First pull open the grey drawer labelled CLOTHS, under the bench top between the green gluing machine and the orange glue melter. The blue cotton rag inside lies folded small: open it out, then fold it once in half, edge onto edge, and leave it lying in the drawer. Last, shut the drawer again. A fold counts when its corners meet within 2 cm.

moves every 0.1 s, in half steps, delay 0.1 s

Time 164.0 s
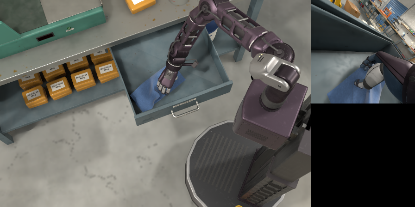C572 R506957416500600501451500413035t513515604i518563606m503563605r489563603l477565592e545856453

hold
hold
R500500498
R500502500
R498504500
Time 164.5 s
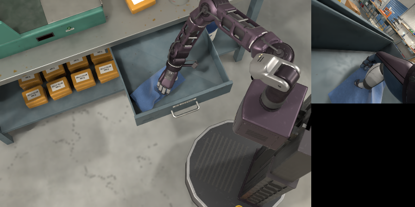C572 R506958416500600501451500413035t513515604i518563606m503563605r489563603l477565592e545857453

R498504500
R500504498
hold
R502502498
hold
Rt499500500
hold
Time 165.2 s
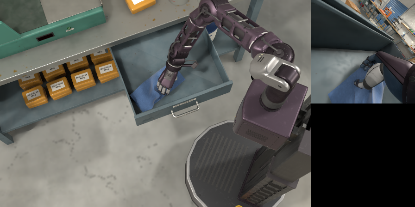C572 R506958417500600501451500413035t513515604i518563606m503563605r489563603l477565592e545857453

hold
R504502500500504498500t499488500i500512500m500511500r500512500l500510500
R510502503500512498500t500473498i500523499m500520500r500522500l500518496
R516502507500518498500t500467495i500526498m500523500r501522500l500517495
R520502509498522500500t501470493i500517498m500524499l500512495
R520502509500522500500t501487496i500506499m500519498r500508499
R520500509500520500500t501502501m500513497l499506497
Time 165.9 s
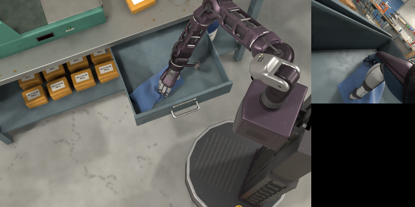C572 R508958418500600500442500419081t512485601i518589604m503586606r490586603l477582589e549858456

R518500509500520500500t500508503m500504498
R518500509500520500500t500508503m500495501r500501500
R516500505500516500500m500492502
R508502502t500502501
hold
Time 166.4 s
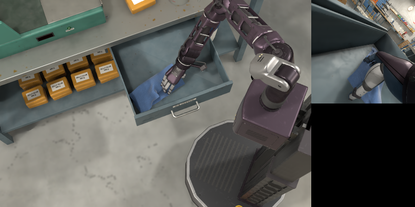C572 R513959421501600500429501430081t513489603i518589604m503593604r489590602l476588586e558860460

hold
R500502500m500497501
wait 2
Rm500497501
Rm500496501
hold
R502490498m499496501
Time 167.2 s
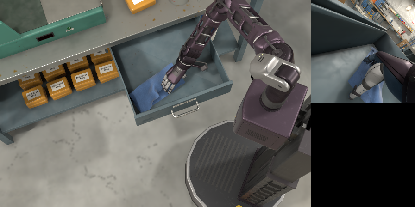C572 R513959421500600500428500430081t513489603i518589604m504591605r489590602l476588586e559861460

R502478498502500498500m499496501
R500470498m500499500
R500470498502500500500m500502500
R500480496502500500500
R500490498
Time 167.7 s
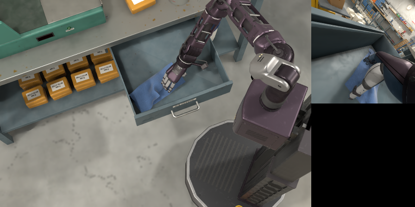C572 R513953421501600501428501430081t513489603i518589604m503588606r489590602l476588586e559856462

hold
Rm500500499
hold
R498500496500496500500t500512501i500488501m500488499r500488500l500491505
R494498494498490500500m500488500
R486498493498480502500t500515501i500487500m500487500r500489500l501491504
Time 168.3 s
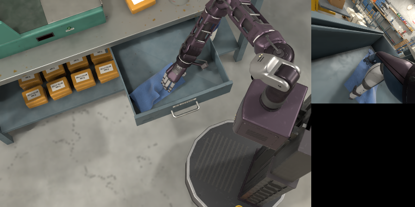C572 R513953421501600501429501430081t513491604i518587605m503587605r489588603l476587586e558855462

R479496489496472504500t500512500i500489500m500487500r500489500l501490503
R477498489496466504500t500512500i500488500m500488500r500489500l500491502
R479500489496466502500t500504500i500497500m500499500r500492500l500493501
R481504489496472502500t501516498i500492499m500497499r500493500l500493500
R490512493498484502500t500501500i500498500m500499500l500496500
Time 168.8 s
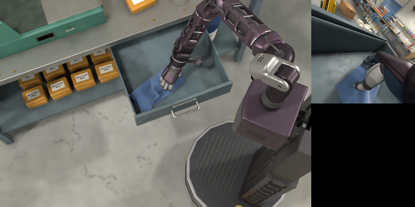C572 R508953418498600498447497415045t513510605i518567605m503568605r489569602l477571592e549853457

R498518496500494500500t501514498i500491499m500493499e500522494
R500520498t499497501i500500501m500497501e504522496
R500518498t500508499i500496500m500499500
R498512498t499494501i500503501m500500501
R500508498i500502500
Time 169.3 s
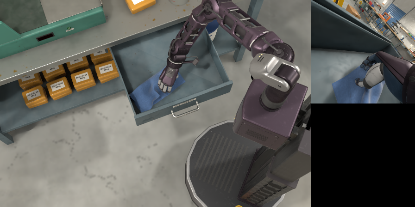C572 R507957418498600497454496411033t513518604i518563605m503565605r489565603l477567592e547857454

hold
hold
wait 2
R500500498
R500502498
hold
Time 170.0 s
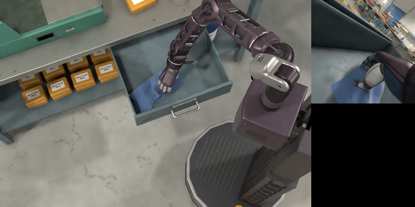C572 R507958418498600497454496411038t512515605i518565606m503565606r489565603l477567592e547858454

R502502498
hold
hold
R500502498
Rt501499500
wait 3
R502504498502500500500
R502504498502500498500
Rt501499500
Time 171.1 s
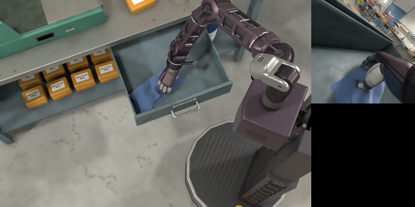C572 R507958418498600498454497411038t512514604i518565606m503565606r489565603l477567592e547858454

hold
hold
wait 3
R504504498502500500500
hold
hold
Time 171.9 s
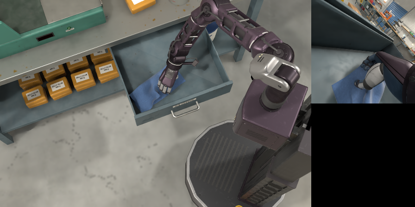C572 R507958418499600499454499411038t512515604i518565606m503565606r489565603l477567592e546858453

R502504498500498500500
hold
hold
Rt502498501
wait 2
R502504498
R502504496502502498500
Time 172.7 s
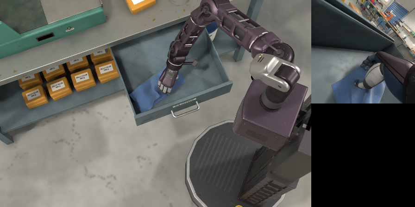C572 R507958418499600499454499411038t512515605i518565606m503565606r489565603l477567592e546858453

hold
Rt502498500
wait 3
Rt502499500
hold
hold
R506504500500506500500t501489500i500509500m500510500r500509500l501507500
R510504502502518498500t501487499m500512499
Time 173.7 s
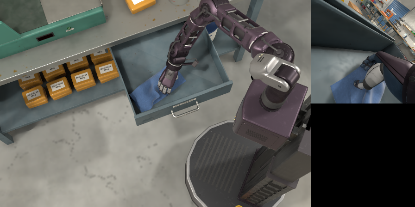C572 R507958417500600500454500411039t513513605i518565606m503565605r489565603l477567592e545857453

R514504501502526498500t501486499m500513499
R516504501500530500500t501489499i500505500m501510499l500502500
R514504501500526500500l499502499
Rt500500501i500501500m500502500r500497500l499499500
Rt499513501i500494500m500496501r500496500l500496500
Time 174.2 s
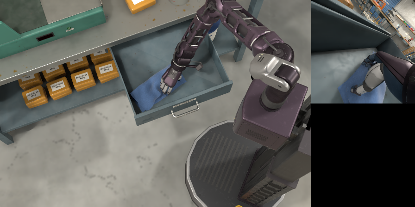C572 R510959418501600501437501422065t514499604i518575606m504579604r489574603l477575592e552859457

Rt500526499i500487499m500491500l500498500
Rt502537494i500481498m500488499l500500499
Rt502532493i500484498m500489499r500497500l499500498
Rt501518495i500488498m500489499r500491500l499494498
Rt499501500i500494499m500491500r500488500l499490498
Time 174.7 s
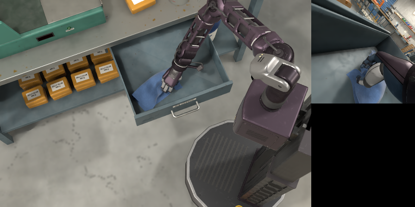C572 R510959418501600501436502423020t514531601i518559604m504568604r490570603l478569593e552859457

Rt499493504i500498501r500488500l500490499
Rt499492503m500496501r500491499l500493500
Rt499494502l500495500
Rt499496501r500496500l500496500
Rt500497501
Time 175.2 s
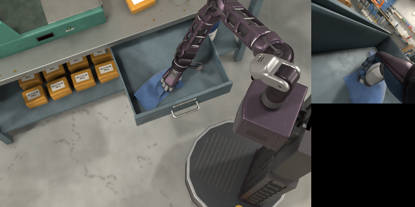C572 R510959418501600501436501423015t513528602i518553604m504558604r490555602l477556592e552859457

Rt500497501
Rt500497501i500502501r500499500
R500500500m500499501
R502494500500502500500t500494501i500505501m499502501r500504500l500504501
R502488500498502502500t500488501i500512501m499509501r500513500l500511501
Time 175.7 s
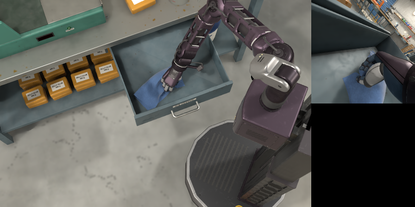C572 R510959418501600501436501423018t513525603i518553604m504558604r490552602l477554592e552859457

R500488500t500484501i500516501m500513501r500517500l500518500
Rt500486500i500514500m500512500r500513500l500515499
R500498498r500510499
Rl500504499
Rr500503500
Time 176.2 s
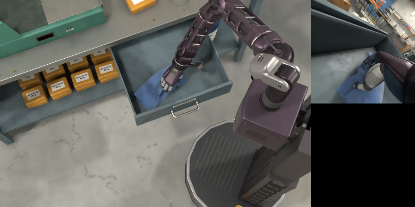C572 R510957419500600500435500424049t513509605i518570606m503570606r489568603l477571592e554858458

Rl500501500
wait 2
R502484498500502500500
R500466498500506500500
R498448498500512500500
R494440500500518500500
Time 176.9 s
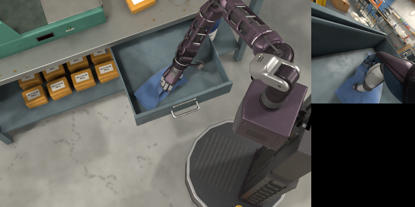C572 R510954419500600500434500425053t513506604i518572605m503572605r489572602l477574592e554855459

R488444505500528500500
R482454507500534500500
R478462509500536500500
R477464511500538500500
R477464511500538500500
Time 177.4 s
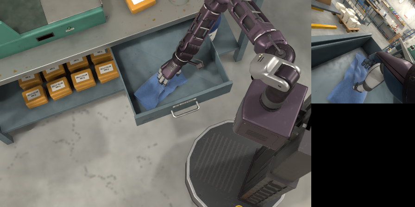C572 R507942420500600500420500440053t513506604i518572605m503572605r489572602l477574592e559848463

R476464509500538500500
R476464509500538500500
R476466509500536500500
R482472507500530500500
R486480503502522500500
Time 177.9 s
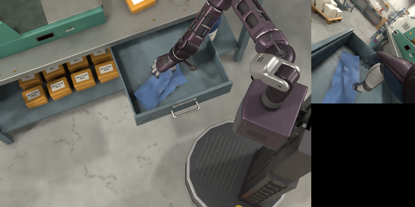C572 R501933423500600500404500472053t513506604i518572605m503572605r489572602l477574592e562847465

R494490500502512500500
hold
R500498498
hold
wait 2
R497512480500496496500t500505500i500496500m500495500r500496500l500496500e478498491
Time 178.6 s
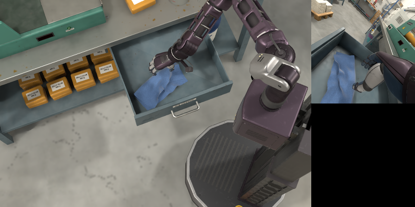C572 R499930424500600500402500482053t513506604i518572605m503572605r489572602l477574592e562847465

R492526458502492492500t500510500i500495500m500497500
R489544434503486486500t500504500i500496500m500496500
R488556418505482484500t500512499i500494500m500497500
R490562412507480482500t500498500i500499500m500499500e423542442
R492562418505482482500i500501500
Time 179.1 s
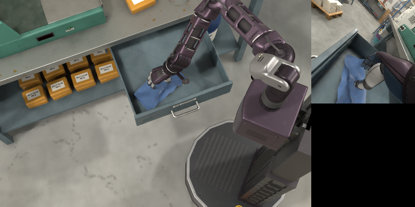C572 R497938413509600502404509474041t513514604i518567605m503568605r489569602l477570592e550850458

R493552440503488488500
R494538466
R497528486
R500526494
R498526496
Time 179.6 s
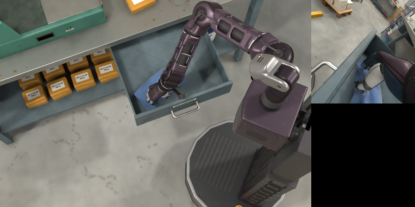C572 R496951400517598506408518466044t513511604i518568605m503568605r489569602l477570592e540859448

R498526496
R498522498
R500516498
hold
hold
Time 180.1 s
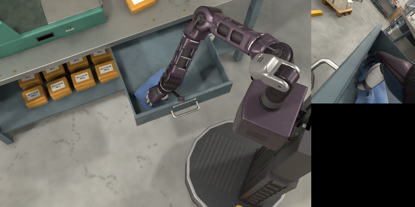C572 R496956400517598506408518466044t513511604i518568605m503568605r489569602l477570592e540863446

hold
R500500498
hold
hold
hold
R500500498
hold
hold
R502500498
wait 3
R498500498
R494500496
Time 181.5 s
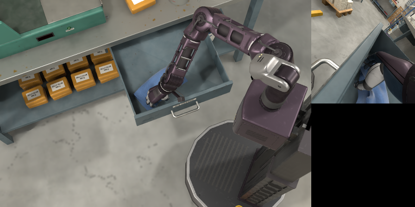C572 R496957400517598506408518466044t513511604i518568605m503568605r489569602l477570592e540864445

R490500495
R488500493
R488500495
R490500495
R490500495
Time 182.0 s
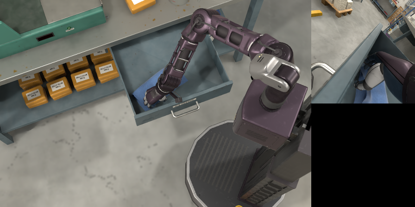C572 R493957399517598506408518466044t513511604i518568605m503568605r489569602l477570592e538864444

R490500493
R490500495
R492500496
R496500496
hold
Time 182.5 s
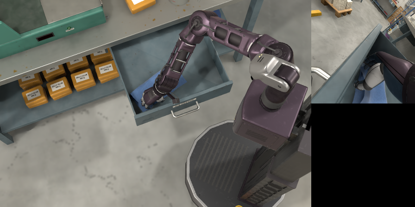C572 R491957398517598506408518466043t513511604i518568605m503567605r489569602l477570592e537864442

hold
hold
R500484498
R502468500
R502446506500500502500
R505434518500502502500
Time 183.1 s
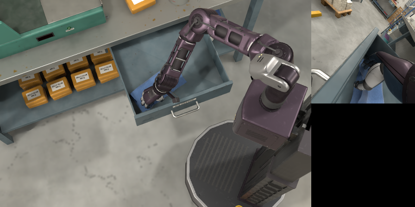C572 R491953398516598506408518466044t513511604i518568605m503568605r489569602l477570592e537862443

R516430547498508508500
R528434575497516514500e576464574
R535438594495520518500e598468579
R535442596495518518500
R530456579497514514500
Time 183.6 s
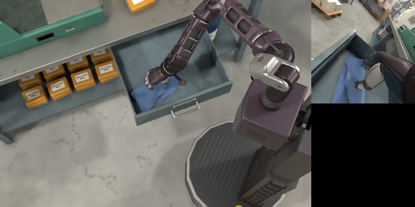C572 R494938412508600503404509474044t513511604i518568605m503568605r489569602l477570592e550852458

R521468555497510510500
R511484527
R504494508500502502500
R500500500
hold
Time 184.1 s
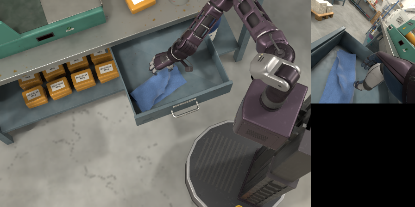C572 R499931424500600500402500482044t513511604i518568605m503568605r489569602l477570592e564849465

hold
hold
R497514480500494500500t500494500i500506500m500506500r500505500l500505500
R494528460498486502500t500493500r500506500l500506500
R489546440498476506500t500494500
R485556433498470508500
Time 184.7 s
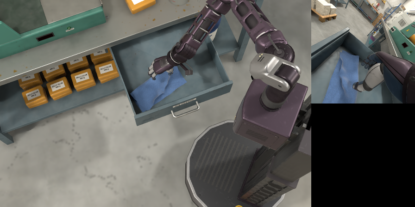C572 R498935420499600499403499476054t513506604i518573605m503573605r489573602l476575592e562851464

R486564429498468508500
R489562434496470508500
R494552454498480506500
R495538474
R496526490
